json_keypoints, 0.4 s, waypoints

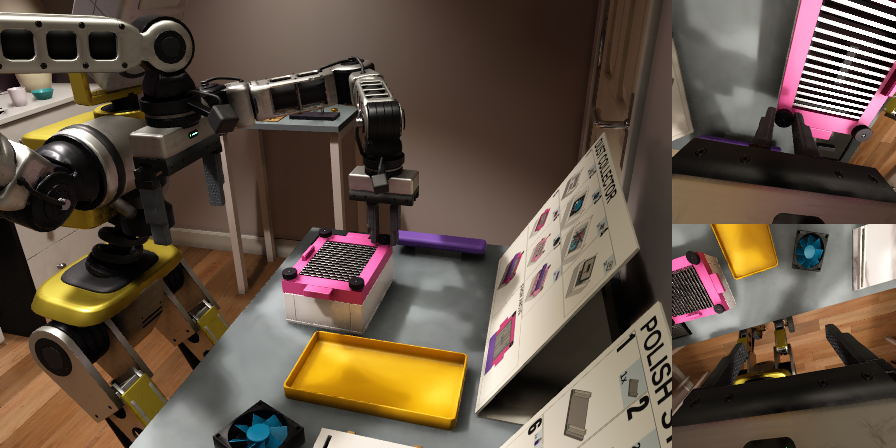R 282 -192 1064, 0 0 -100, 0 -100 0, 110. L 437 129 898, -1 0 -100, -100 -1 1, 24. Base. Camera 710 -734 1351, -35 83 -43, 93 36 -6
{"right": {"points": [281.9, -192.0, 1184.3, 282.0, -126.8, 1064.4, 282.0, -256.8, 1064.2]}, "left": {"points": [437.7, 129.1, 1017.9, 414.9, 129.0, 898.0, 459.1, 129.4, 897.7]}, "base": [0.0, 0.0, 0.000]}

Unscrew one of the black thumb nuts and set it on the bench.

{"left": {"points": [437.6, 129.0, 1017.9, 417.3, 127.5, 898.0, 456.7, 130.6, 897.8]}, "base": [-0.1, 0.0, 0.000]}
